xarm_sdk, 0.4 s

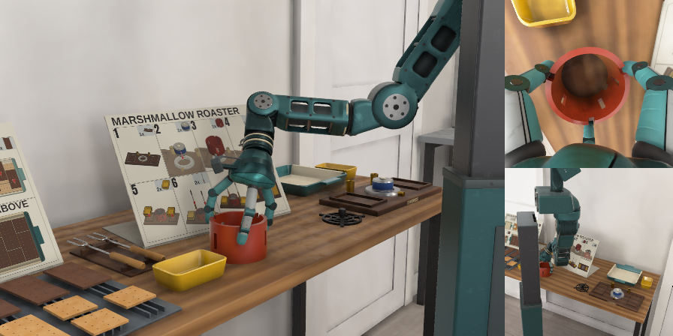R 15 492 57, -4 25 -97, 99 13 0, 110, tips 0 -64 153, 54 31 153, -56 32 153. Base. Camera -1130 469 408, 98 0 -20, -1 -100 0
arm.set_servo_cartesian([15.2, 492.1, 56.8, -179.8, -14.9, 97.4])
arm.set_gripper_position(634)
arm.move_thumb(0.0, -63.6, 153.3)
arm.move_index(54.0, 31.2, 152.7)
arm.move_middle(-55.9, 32.2, 152.7)
base.move(0.0, 0.0, 0.0)

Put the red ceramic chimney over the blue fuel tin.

arm.set_servo_cartesian([15.6, 491.4, 71.8, -179.8, -15.1, 97.2])
arm.set_gripper_position(548)
arm.move_thumb(0.0, -41.5, 152.4)
arm.move_index(18.8, 11.6, 146.7)
arm.move_middle(-20.7, 12.8, 147.9)
base.move(-0.1, 0.0, 0.0)
